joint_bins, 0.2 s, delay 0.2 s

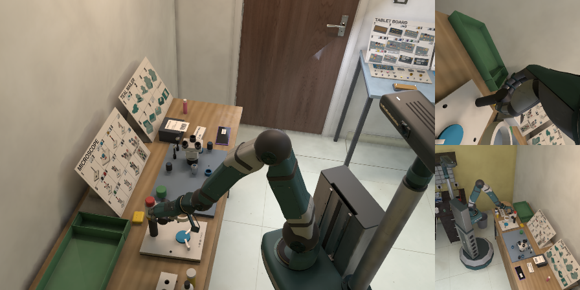R joints 39 16 136 -23 -26, 437 -306 183, 5 -38 -92, 94 -30 17, 31, tips 16 22 124, 24 68 125, 7 68 125. Torso joints 660. Base. Camera 571 571 1321, -27 -70 -66, -94 33 4

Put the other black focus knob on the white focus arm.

128 128 127 128 128 44 127 123 130 128 131 129 128 130 129 128 128 128 128
